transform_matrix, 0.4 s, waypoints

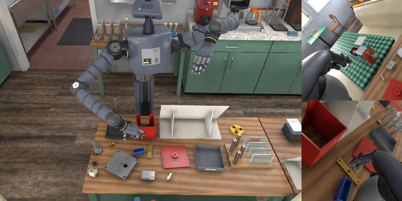R 483 -200 904, -1 0 -100, 1 100 0, 92, tips 15 -6 124, 24 100 125, 6 101 125, -10 40 66, -21 39 59. L 490 153 1357, 12 -12 -98, -70 69 -17, 96, tips 15 12 123, 21 -106 124, 4 -106 125, -13 -107 122, -28 -104 102. Base. Camera 1408 -333 2000, -73 19 -65, 24 97 1
right matrix: -1.000 0.011 -0.007 0.483 0.011 1.000 0.002 -0.200 0.007 0.002 -1.000 0.904; gripper: 0.092; thumb: 0.015 -0.006 0.124; index: 0.024 0.100 0.125; middle: 0.006 0.101 0.125; ring: -0.010 0.040 0.066; little: -0.021 0.039 0.059
left matrix: -0.700 -0.704 0.123 0.490 -0.715 0.688 -0.124 0.153 0.003 -0.175 -0.985 1.357; gripper: 0.096; thumb: 0.015 0.012 0.123; index: 0.021 -0.106 0.124; middle: 0.004 -0.106 0.125; ring: -0.013 -0.107 0.122; little: -0.028 -0.104 0.102
base: 0.000 0.000 0.000

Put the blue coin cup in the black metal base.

right matrix: -1.000 0.012 -0.002 0.518 0.012 1.000 0.001 -0.174 0.002 0.001 -1.000 0.877; thumb: 0.015 -0.004 0.124; index: 0.024 0.098 0.125; middle: 0.006 0.099 0.125; ring: -0.010 0.040 0.067
left matrix: -0.700 -0.704 0.123 0.490 -0.714 0.689 -0.124 0.152 0.003 -0.175 -0.985 1.357
